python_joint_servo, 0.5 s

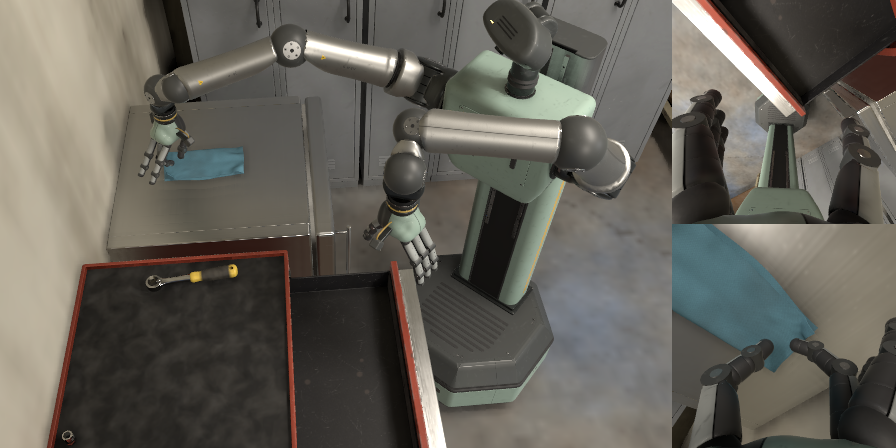R joints -54 135 -2 47 -47 58 92, 531 -716 49, 2 -3 -100, 100 7 2, 17, tips 0 -21 144, 23 102 130, 0 14 144, -23 99 132. L joints 138 4 -115 77 -84 51 -115, 527 16 244, 0 0 -100, 0 -100 0, 126, tips 0 76 145, 23 -74 147, 0 -74 147, -23 -74 147. Torso joints 604. Camera 1232 466 1339, -48 -42 -77, -65 76 -1
right.servo_j([-0.947, 2.356, -0.040, 0.814, -0.825, 1.020, 1.612])
right.gripper.move(0.017)
right.move_thumb(0.000, -0.021, 0.144)
right.move_index(0.023, 0.102, 0.130)
right.move_middle(0.000, 0.014, 0.144)
right.move_ring(-0.023, 0.099, 0.132)
left.servo_j([2.416, 0.064, -2.002, 1.350, -1.466, 0.892, -1.999])
left.gripper.move(0.126)
left.move_thumb(0.000, 0.076, 0.145)
left.move_index(0.023, -0.074, 0.147)
left.move_middle(0.000, -0.074, 0.147)
left.move_ring(-0.023, -0.074, 0.147)
torso.move(0.604)

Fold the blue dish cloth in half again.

right.servo_j([-0.961, 2.356, -0.025, 0.816, -0.816, 0.991, 1.621])
right.gripper.move(0.028)
right.move_thumb(0.000, -0.024, 0.145)
right.move_index(0.023, 0.103, 0.130)
right.move_middle(0.000, 0.022, 0.146)
right.move_ring(-0.023, 0.101, 0.130)
left.servo_j([2.416, 0.062, -2.003, 1.348, -1.467, 0.894, -2.001])
